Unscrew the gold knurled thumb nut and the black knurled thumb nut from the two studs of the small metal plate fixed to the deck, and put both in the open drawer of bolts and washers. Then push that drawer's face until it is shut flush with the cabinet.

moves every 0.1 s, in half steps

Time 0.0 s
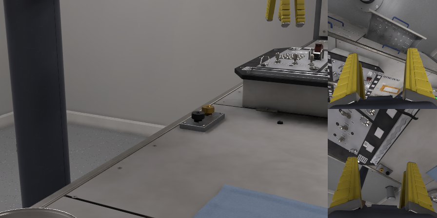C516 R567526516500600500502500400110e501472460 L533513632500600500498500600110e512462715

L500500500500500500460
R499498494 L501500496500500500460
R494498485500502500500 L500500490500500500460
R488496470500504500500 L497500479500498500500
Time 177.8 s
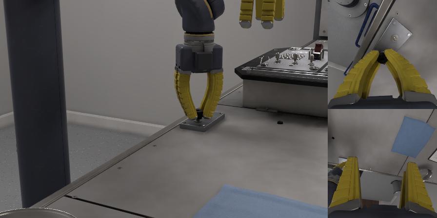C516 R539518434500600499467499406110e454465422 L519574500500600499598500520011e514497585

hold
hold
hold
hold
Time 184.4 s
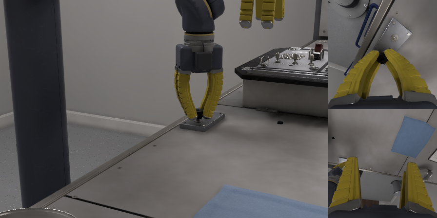C516 R539518434500600500467500406110e454465422 L519574500500600499598500519011e515495585

hold
hold
L500498500500500500500
L500496498
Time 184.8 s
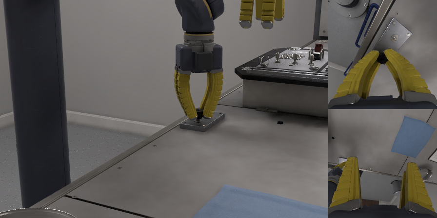C516 R539518434500600500467499406110e454465422 L519574500501600499598500520011e515495585

hold
hold
L500500500500500500515
L500500500500500500508
hold
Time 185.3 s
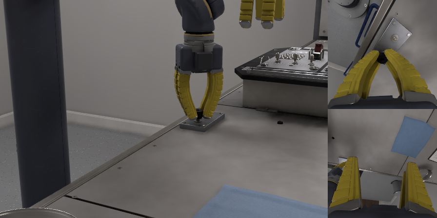C516 R539518434500600499467499406110e454465422 L519574500501600499598500520011e515495584

hold
hold
hold
hold
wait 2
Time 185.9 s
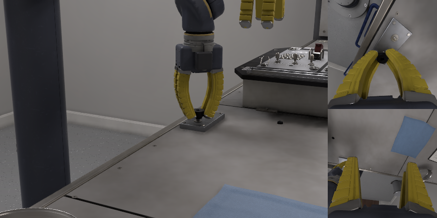C516 R539518434500600500467499406110e454465422 L519574500501600499598500520018e515495584

L500500500500522500500
L500500500500562498500
L500500500500592498500
L500500500500604498500
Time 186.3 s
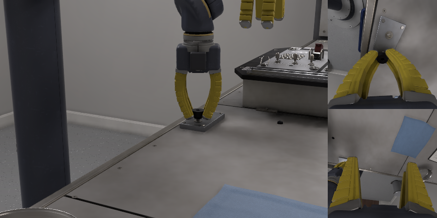C516 R539518434500600499467499406110e454465422 L519574500501600499598499483018e515492584

L500500500502604498500
L500500500500604498500
L500500500500604498500
L502500500500604498500
